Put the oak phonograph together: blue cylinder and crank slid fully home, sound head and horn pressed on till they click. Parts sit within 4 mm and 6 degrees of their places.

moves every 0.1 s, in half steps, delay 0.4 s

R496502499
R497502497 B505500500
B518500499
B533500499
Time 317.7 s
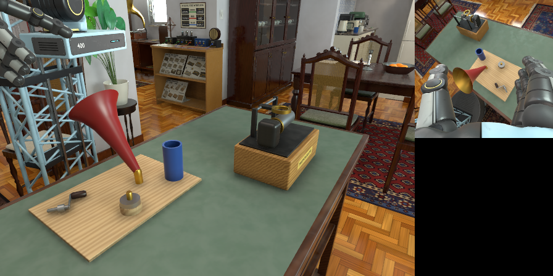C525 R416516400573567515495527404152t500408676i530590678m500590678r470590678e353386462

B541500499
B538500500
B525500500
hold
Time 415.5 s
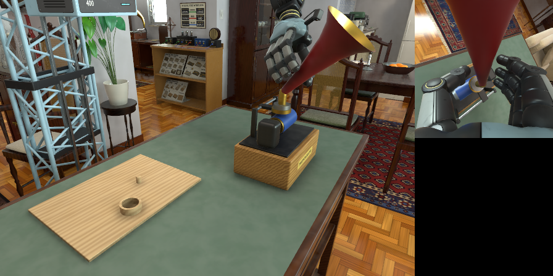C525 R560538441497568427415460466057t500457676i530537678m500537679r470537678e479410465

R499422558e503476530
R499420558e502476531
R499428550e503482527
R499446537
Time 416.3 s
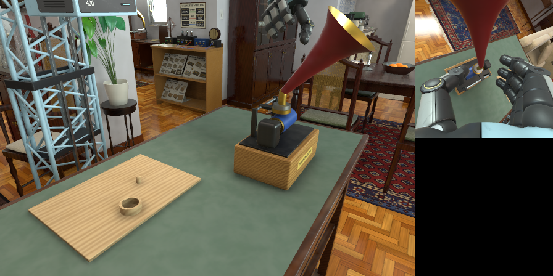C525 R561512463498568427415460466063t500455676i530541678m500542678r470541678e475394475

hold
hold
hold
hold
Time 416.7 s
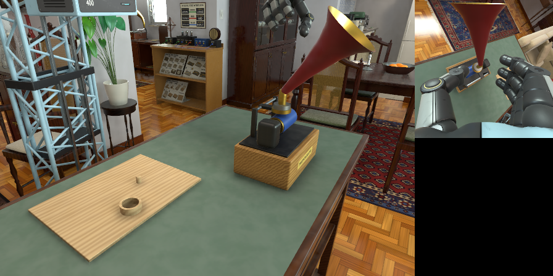C525 R561508465497568427415460466063t500455676i530541678m500542678r470541678e475391477

hold
hold
hold
hold
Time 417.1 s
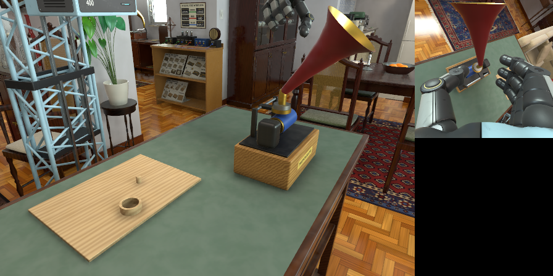C525 R561508465497568427415460466063t500455676i530541678m500542678r470541678e475391477

hold
hold
hold
hold
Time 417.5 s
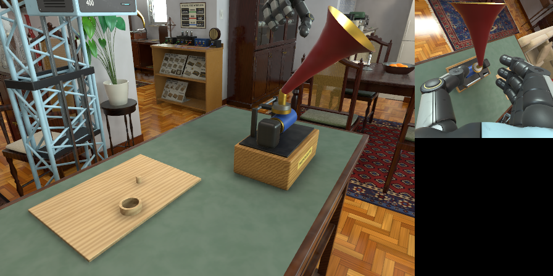C525 R561508465497568427415460466063t500455676i530541678m500542678r470541678e475391477

done
